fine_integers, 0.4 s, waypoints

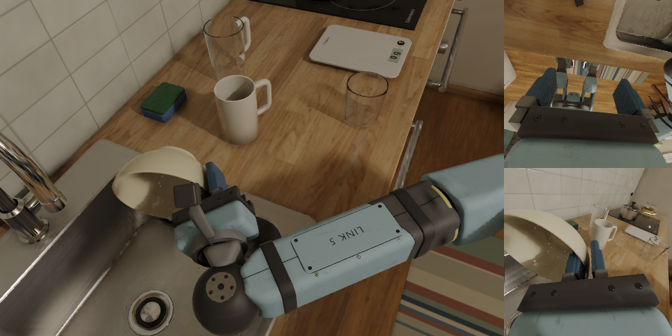R 660 -483 1072, 62 -79 0, -74 -57 36, 13. L 557 -36 1231, 0 0 -100, 0 -100 0, 94. Camera 433 -235 1486, 33 -54 -77, -89 -45 -7
65955,-48262,107152,17029,-4686,14243,1316,55737,-3592,123124,-31412,-22,17,9400

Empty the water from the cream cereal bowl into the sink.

66190,-48874,105168,19952,-6431,13112,0,55710,-3576,123141,-31414,-16,10,9400
